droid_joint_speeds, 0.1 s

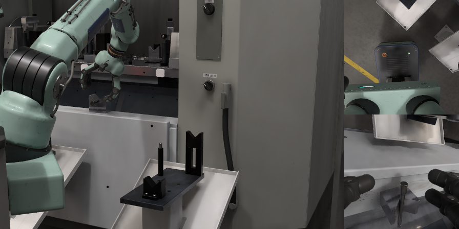R joints 30 45 2 62 -2 59 -107, 762 -511 233, 45 30 -84, 51 69 52, 72, tips 0 -49 176, 15 45 176, -15 45 176. L joints -47 28 2 76 -51 113 103, 444 -73 538, 0 0 -100, 0 -100 0, 152, tips 0 92 177, 15 -91 178, -15 -91 178. Torso joints 491. Camera -1143 -122 556, 92 -34 -21, -34 -94 1

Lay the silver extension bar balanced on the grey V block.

[-0.18, -0.20, -0.19, 0.18, -0.26, 0.15, 0.13, 0.39, 0.000, -0.036, -0.001, 0.000, 0.044, 0.007, 0.000, 0.049, 0.007, -0.01, 0.01, 0.00, -0.01, 0.00, 0.01, 0.00, 0.00, 0.000, 0.000, 0.000, 0.000, 0.000, 0.000, 0.000, 0.000, 0.000, 0.000]
